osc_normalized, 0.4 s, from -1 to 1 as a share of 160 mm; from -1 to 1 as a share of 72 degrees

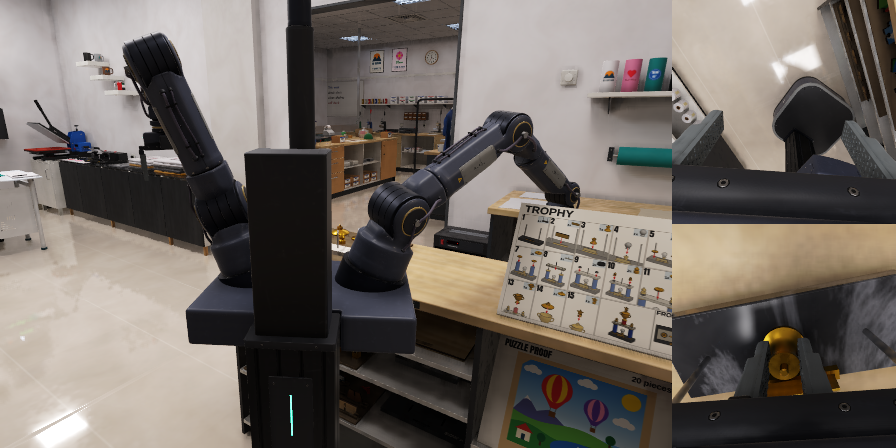R 338 -677 914, 0 0 -100, -44 -90 0, 25. L 278 439 1184, 0 0 -100, 50 -86 0, 110. Base. Camera -844 -136 1361, 96 8 -27, 8 -100 0

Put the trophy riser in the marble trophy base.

[0.001, -0.006, -0.006, 0.000, 0.000, 0.000, 0.57, 0.000, 0.000, 0.000, 0.000, 0.000, 0.000, -1.00, 0.000, 0.000, 0.000]
